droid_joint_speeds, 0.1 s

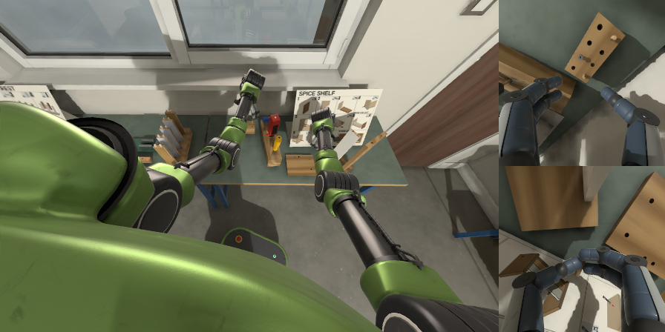R joints -15 45 43 -33 -70 -131, 724 -113 43, -14 -11 -98, -86 51 6, 0, tips 0 -8 129, 12 5 130, -12 8 131. L joints 4 40 67 -23 -80 -131, 733 292 124, 0 -11 -99, 61 79 -9, 57, tips 0 37 145, 12 -37 146, -12 -37 146. Torso joints 555. Base. Camera 95 26 802, 43 19 -88, 40 -92 0

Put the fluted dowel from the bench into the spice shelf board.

[-0.03, 0.04, 0.36, 0.07, -0.33, -0.07, 1.00, 0.000, 0.000, 0.000, 0.000, 0.000, 0.000, 0.000, 0.000, 0.000, 0.00, 0.00, 0.00, 0.00, 0.00, 0.00, 0.55, 0.000, 0.000, 0.000, 0.000, 0.000, 0.000, 0.000, 0.000, 0.000, 0.000, 0.000, 0.000, 0.00]
